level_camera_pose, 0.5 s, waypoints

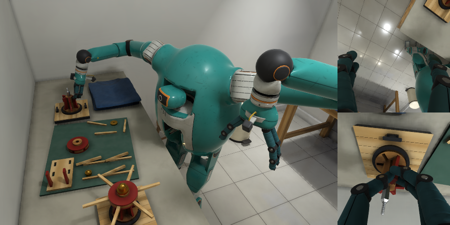R -482 678 1112, -32 95 -7, 45 9 -89, 0, tips 0 -7 145, 12 1 144, -12 10 146. L 230 426 462, 0 100 0, -75 0 66, 126, tips 0 75 145, 12 -74 147, -12 -74 147. Base. Camera 792, 2 57 82, 100 -4 0
R380670528468595493545509411000t500500500i500500500m500500500 L557606365500600500425500566126t500500500i500500500m500500500 B500500500

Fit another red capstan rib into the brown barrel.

R380671528t500508496i500495498m500489495
